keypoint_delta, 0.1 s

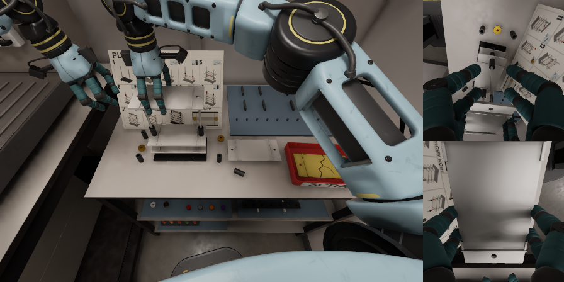R -143 310 384, 1 100 1, 0 1 -100, 90, tips 18 -52 131, 19 54 132, -19 54 132, -19 -53 132. L -277 304 370, 25 97 6, -22 0 98, 32, tips 18 24 131, 19 -24 131, -19 -24 131, -19 24 131. Base. Camera 575, 0 80 60, 100 0 0

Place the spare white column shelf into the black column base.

R499507502502499486503500516t500518501i500472501m500473501r500525501 L500500500i500500500m500500500r500501500
